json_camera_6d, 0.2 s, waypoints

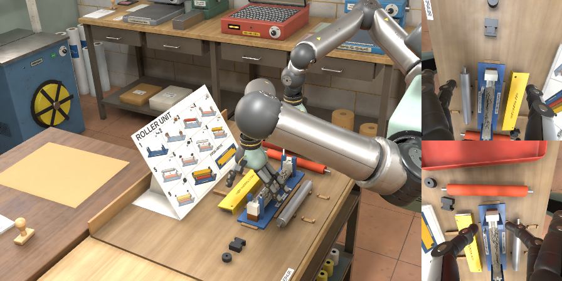R 272 4 1653, 6 87 49, 86 21 -47, 48, tips 0 -34 145, 23 103 129, 0 32 147, -23 101 131. L 118 140 1431, 6 87 49, -86 -21 47, 126, tips 0 74 146, 23 -99 132, 0 -73 147, -23 -102 130. Base. Camera 1825, -5 -87 -49
{"right": {"position": [0.272, 0.004, 1.653], "rotation": [0.510, -0.450, 0.733, 0.858, 0.209, -0.468], "gripper": 0.048, "thumb": [0.000, -0.034, 0.145], "index": [0.023, 0.103, 0.129], "middle": [0.000, 0.032, 0.147], "ring": [-0.023, 0.101, 0.131]}, "left": {"position": [0.118, 0.140, 1.431], "rotation": [-0.511, 0.445, -0.736, -0.858, -0.209, 0.470], "gripper": 0.126, "thumb": [0.000, 0.074, 0.146], "index": [0.023, -0.099, 0.132], "middle": [0.000, -0.073, 0.147], "ring": [-0.023, -0.102, 0.130]}, "base": [0.000, 0.000, 0.000]}

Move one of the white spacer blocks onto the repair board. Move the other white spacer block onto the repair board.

{"right": {"position": [0.272, 0.008, 1.655], "rotation": [0.510, -0.449, 0.734, 0.858, 0.209, -0.468], "gripper": 0.048, "thumb": [0.000, -0.034, 0.145], "index": [0.023, 0.103, 0.129], "middle": [0.000, 0.032, 0.147], "ring": [-0.023, 0.102, 0.129]}, "left": {"position": [0.118, 0.143, 1.433], "rotation": [-0.511, 0.445, -0.735, -0.858, -0.209, 0.469], "gripper": 0.126, "thumb": [0.000, 0.071, 0.145], "index": [0.023, -0.102, 0.129], "middle": [0.000, -0.069, 0.147], "ring": [-0.023, -0.103, 0.130]}, "base": [0.000, 0.000, 0.000]}
